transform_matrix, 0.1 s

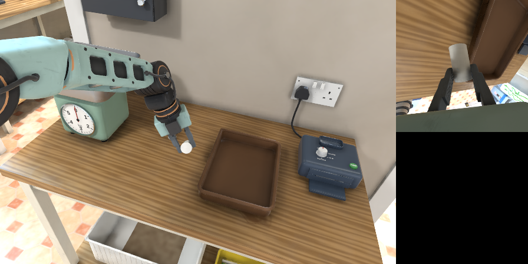R 731 -262 92, 6 -41 -91, 44 -81 39, 30. Camera 195 -433 612, 75 20 -63, 30 -95 5
matrix: 0.897 0.437 0.062 0.731 0.422 -0.810 -0.407 -0.262 -0.128 0.392 -0.911 0.092; gripper: 0.030

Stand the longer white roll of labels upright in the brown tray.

matrix: 0.807 0.590 0.001 0.731 0.514 -0.702 -0.492 -0.299 -0.290 0.398 -0.871 0.096; gripper: 0.000
